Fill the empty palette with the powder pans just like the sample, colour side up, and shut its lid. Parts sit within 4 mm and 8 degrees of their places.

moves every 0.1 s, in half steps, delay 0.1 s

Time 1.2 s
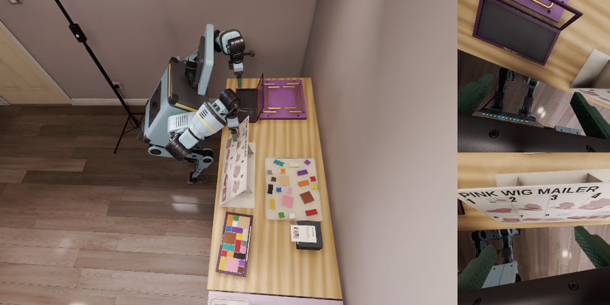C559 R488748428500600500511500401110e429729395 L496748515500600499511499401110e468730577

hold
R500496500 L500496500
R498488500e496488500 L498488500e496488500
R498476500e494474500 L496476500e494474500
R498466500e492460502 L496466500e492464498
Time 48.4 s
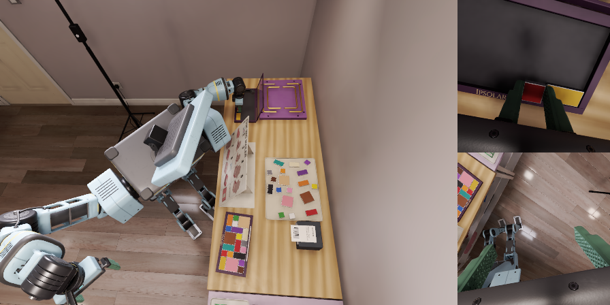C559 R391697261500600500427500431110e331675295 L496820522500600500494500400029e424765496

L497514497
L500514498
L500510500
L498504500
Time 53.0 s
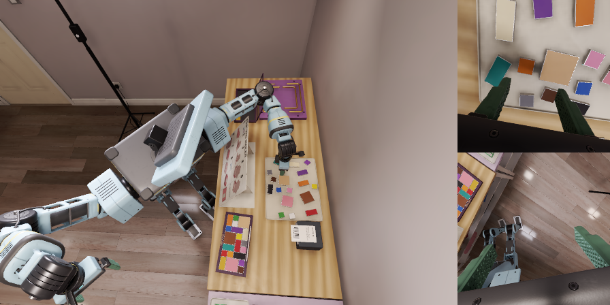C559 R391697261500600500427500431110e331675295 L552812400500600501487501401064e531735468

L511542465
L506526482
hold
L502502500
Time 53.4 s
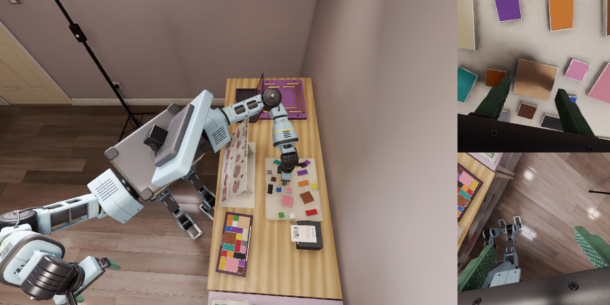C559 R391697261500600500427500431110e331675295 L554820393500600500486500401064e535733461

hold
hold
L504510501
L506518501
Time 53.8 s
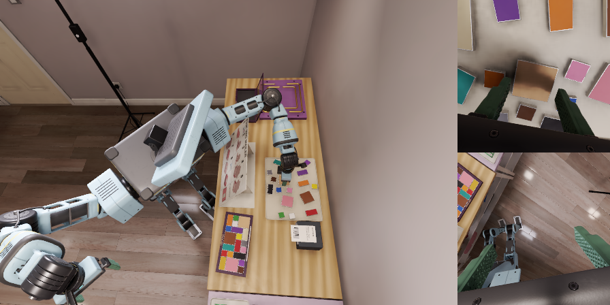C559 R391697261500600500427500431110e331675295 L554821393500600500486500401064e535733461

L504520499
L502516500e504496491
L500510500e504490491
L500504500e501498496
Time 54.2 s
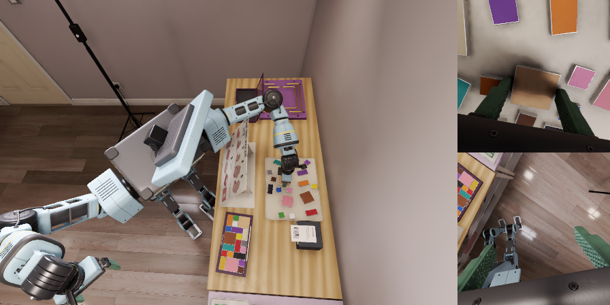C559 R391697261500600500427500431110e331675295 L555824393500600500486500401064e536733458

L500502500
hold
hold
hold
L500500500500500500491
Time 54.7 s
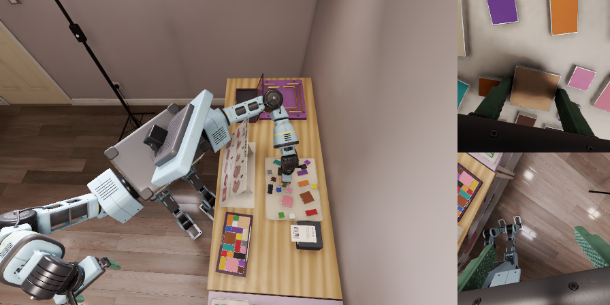C559 R391697261500600500427500431110e331675295 L555825393500600500486500401064e536733458

hold
hold
hold
L500496500500500500495
L501482504
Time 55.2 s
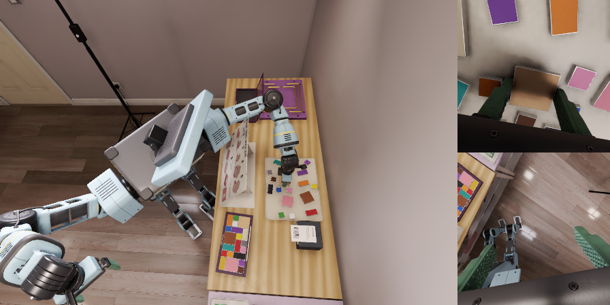C559 R391697261500600500427500431110e331675295 L555825393500600500486500401059e536733459

L502466510
L506450529
L510438553
L507434570
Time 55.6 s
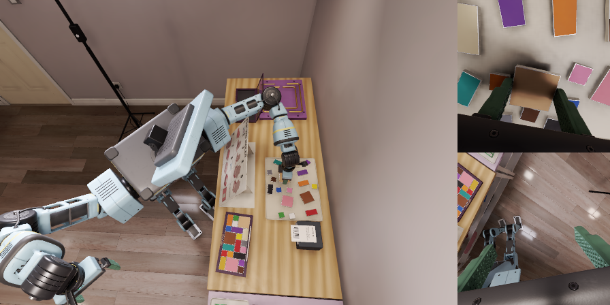C559 R391697261500600500427500431110e331675295 L556816397500600499486499401059e531733468

L503434579
L498434584502498500500
L493436590
L485442591
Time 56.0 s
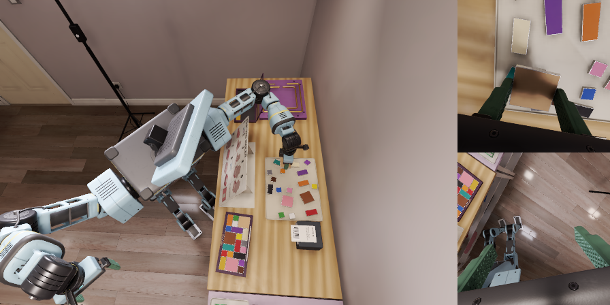C559 R391697261500600500427500431110e331675295 L556802415500600499487499401059e518742485

L479444593
L473446592502498500500e429544548
L467450593e429534542
L461456594502498502500e429514540
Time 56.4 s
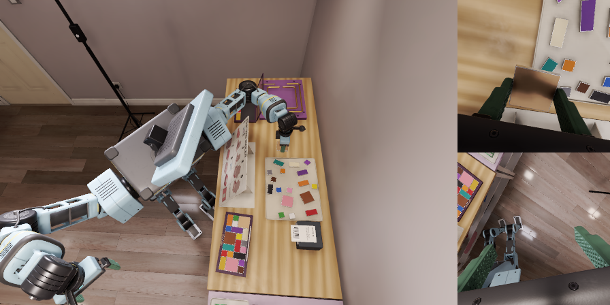C559 R391697261500600500427500431110e331675295 L551790434501600499488499401059e503752496

L457460593500498502500e422492544
L452464590500498502500e414474546
L448468591e409468541
L446474592502498500500e406482531
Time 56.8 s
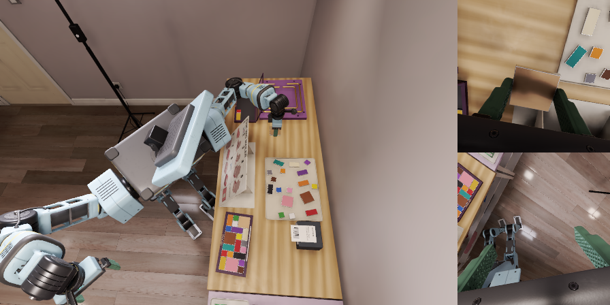C559 R391697261500600500427500431110e331675295 L542781454500600499489499401059e484749505

L447480594e408502520
Re502500500 L449490593500498502500e405496517
L449498595500498502500e404482511
Re500502498 L452506597e405490505
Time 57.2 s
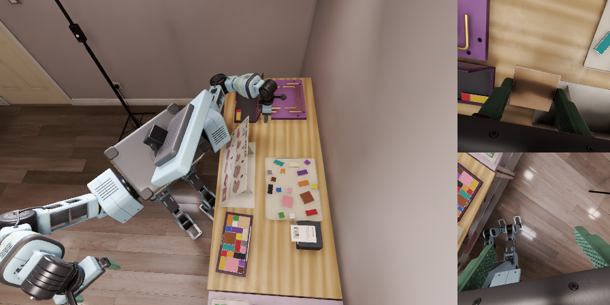C559 R391697261500600500427500431110e331676295 L530778474500600499490499400059e463747509

L454512596500498500500
L458520597
L464530598502498500500
L470536597502498500500
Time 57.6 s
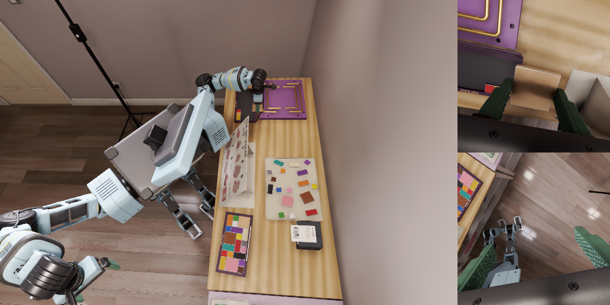C559 R391697261500600500427500431110e331675295 L521781496500600499492499400059e446749508

L474544596
L480548596
L484550596502498500500
L490552594
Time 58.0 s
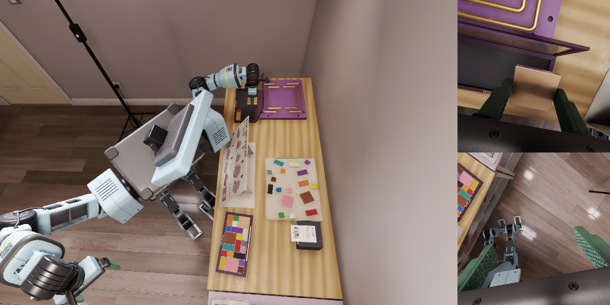C559 R391697261500600500427500431110e331675295 L515791517500600499492499400059e440751506

L494552595
L500556594502498500500e527524500
L502560594e537526502
L506560591
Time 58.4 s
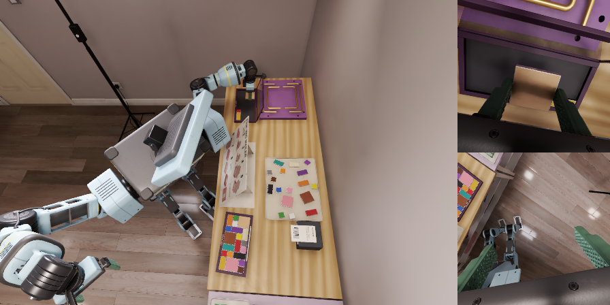C559 R391697261500600500427500431110e331675295 L514803537500600499494499400059e445756506

L507558589
L509554580
L506550566
L506540546
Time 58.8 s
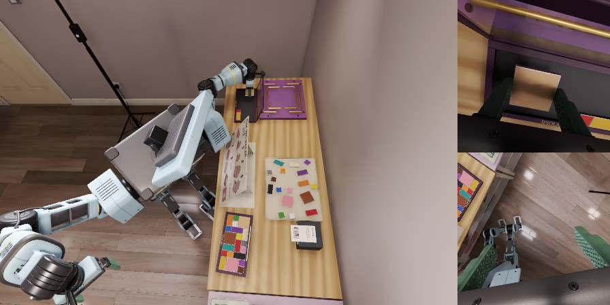C559 R391697261500600500427500431110e331676295 L514815555500600499494499400059e456758507

L506528529
L507514513
L505504503500500500500
hold
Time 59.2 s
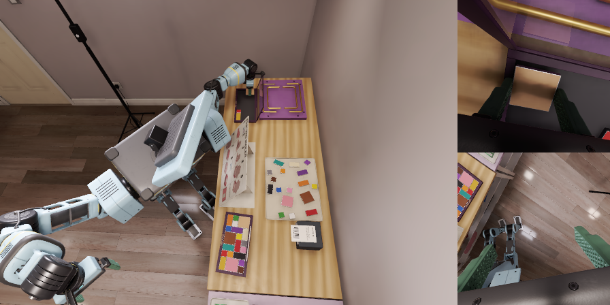C559 R391697261500600500427500431110e331676295 L515821561500600500494500400059e461759507

hold
L500500500
hold
L500502500
L500506500
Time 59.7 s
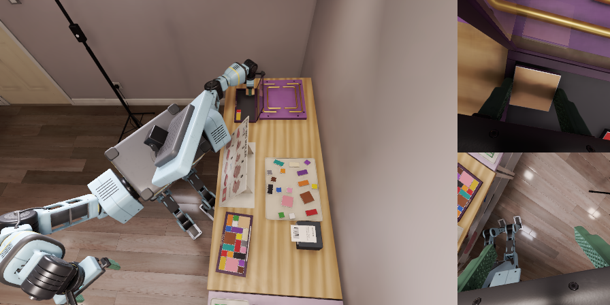C559 R391697261500600500427500431110e331676295 L515821561500600500494500400059e461759507

L500508500
L500508498
L500506498
hold
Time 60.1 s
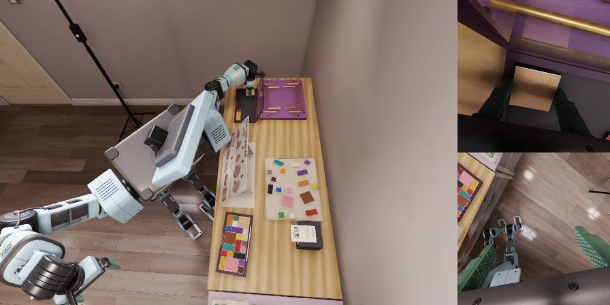C559 R391697261500600500427500431110e331676295 L515823561500600500494500400059e461759506

L502502502
L505502503
L505500503
hold
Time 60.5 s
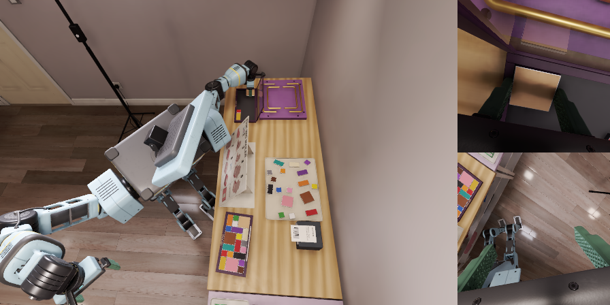C559 R391697261500600500427500431110e331676295 L516823561500600500494500400059e462759506

hold
hold
L500494500
L500488500
hold
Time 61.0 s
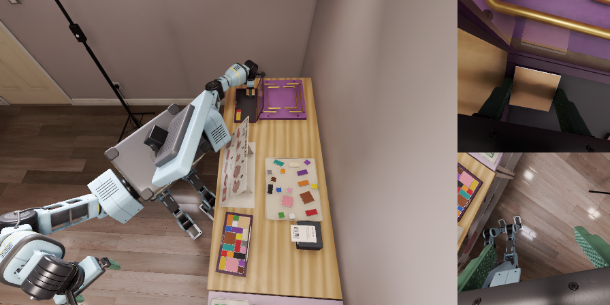C559 R391697261500600500427500431110e331676295 L516822561500600500494500400059e462759506

hold
hold
L510500500
L518500498
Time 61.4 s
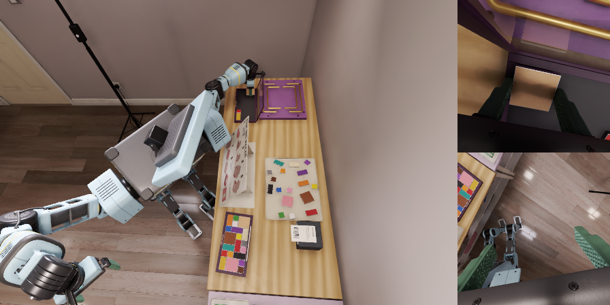C559 R391697261500600500427500431110e331676295 L516821561500600500494500400059e463759506

L516500497
L508502498
L502504500
L500506500
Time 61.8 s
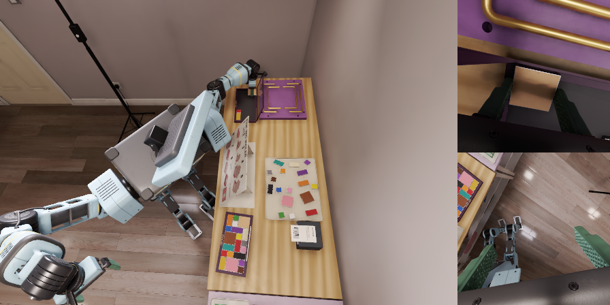C559 R391697261500600500427500431110e331676295 L519822561500600500494500400059e465759506

L500506500
hold
L502504502
L505504503
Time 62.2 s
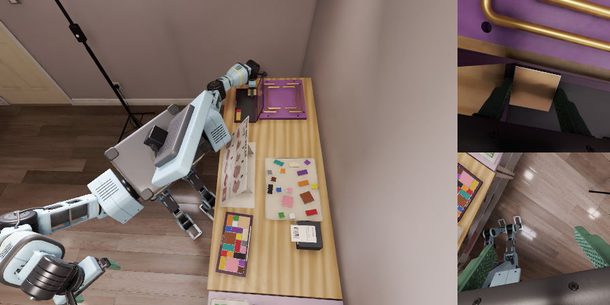C559 R391697261500600500427500431110e331676295 L519822561500600500494500400059e465759506

hold
hold
L504498501
L504494501
L504494501
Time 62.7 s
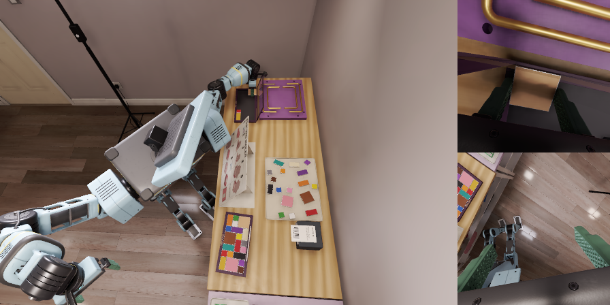C559 R391697261500600500427500431110e331676295 L519822561500600500494500400059e466759506

L502496500
hold
hold
L497500497
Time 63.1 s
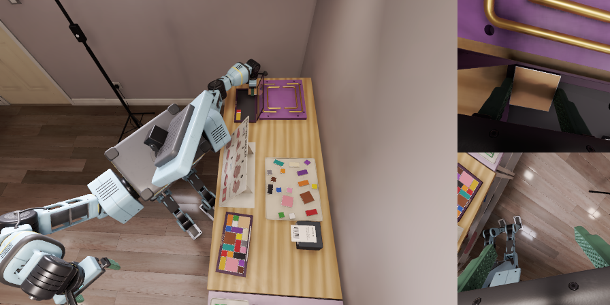C559 R391697261500600500427500431110e331676295 L519821561500600500494500400059e466758506

L494502493
hold
L498504498
L500506500
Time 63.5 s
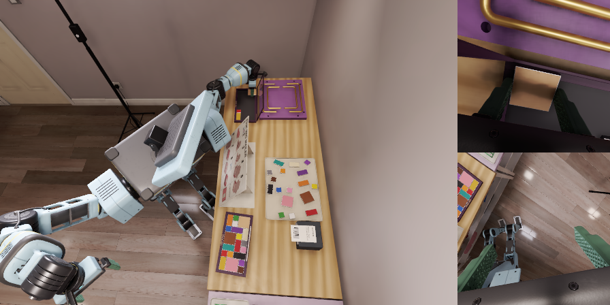C559 R391697261500600500427500431110e331676295 L519822560500600500494500400059e464759506

L500508500
L500506500
hold
L503506503
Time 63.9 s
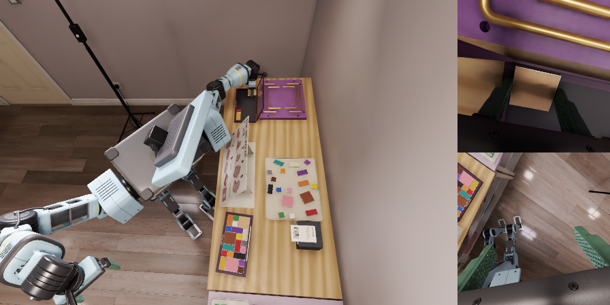C559 R391697261500600500427500431110e331676295 L519822560500600500494500400059e464759506

L505506505
hold
L502504502
hold
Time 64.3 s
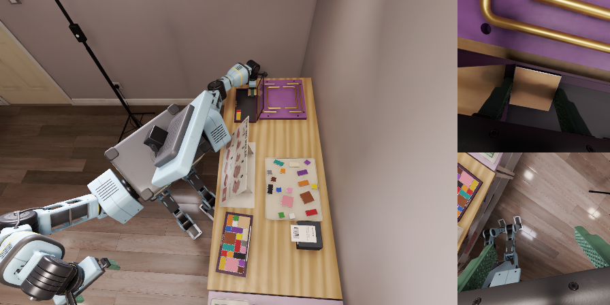C559 R391697261500600500427500431110e331676295 L519822561500600500494500400059e466759506

hold
L502506502
hold
L502506500
hold
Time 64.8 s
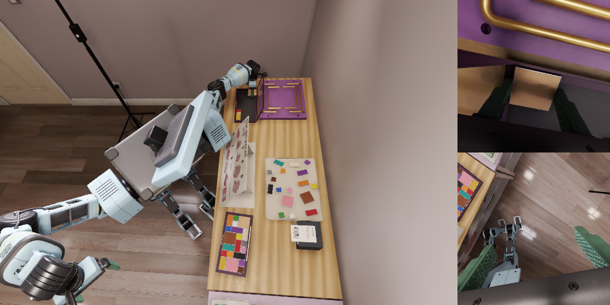C559 R391697261500600500427500431110e331676295 L519823561500600500494500400059e466759506

hold
hold
L504506501
hold
hold
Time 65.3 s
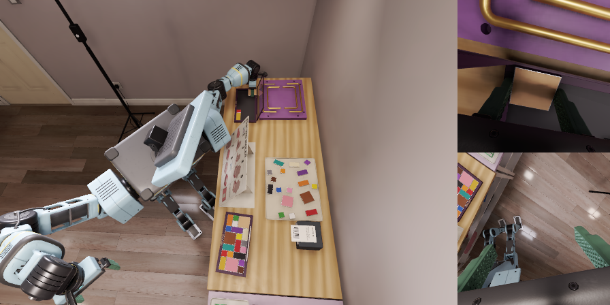C559 R391697261500600500427500431110e331676295 L519823561500600500494500400059e466759506

L504506499500500500515
L504506499500500500505
hold
hold
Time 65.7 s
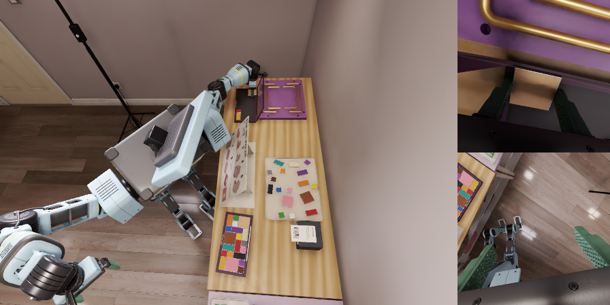C559 R391697261500600500427500431110e331676295 L519823561500600500494500400059e466759506

hold
hold
L502500500
L501486496
